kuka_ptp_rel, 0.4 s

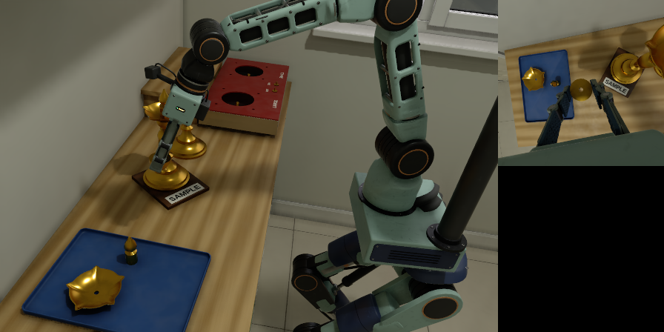R joints -12 16 3 93 -7 51 17, 588 118 214, 35 0 -94, 1 -100 0, 46. Torso joints 230. Base. Camera 390 887 739, 0 -82 -57, -99 -6 9

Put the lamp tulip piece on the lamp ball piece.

PTP_REL {A1 2.53, A2 -10.29, A3 -1.89, A4 8.17, A5 0.72, A6 2.16, A7 -0.05}
GRIP(36.2)
